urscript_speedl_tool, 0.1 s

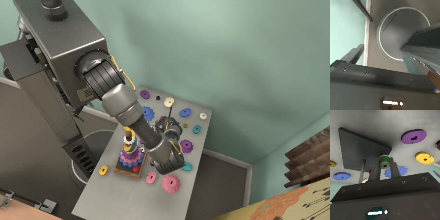R 64 1169 587, -11 94 32, -94 0 -34, 25. L -417 1296 762, 37 93 1, -40 16 -90, 110. Base. Camera 1967, 8 84 53, 100 -9 0

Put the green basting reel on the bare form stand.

speedl(in_tool([0.000, 0.000, 0.000, 0.00, 0.00, 0.00]), a=5) # right
rq_move(209) # right
speedl(in_tool([0.000, 0.000, 0.000, 0.00, 0.00, 0.00]), a=5) # left
rq_move(0) # left
set_base([0.000, 0.000, 0.00])
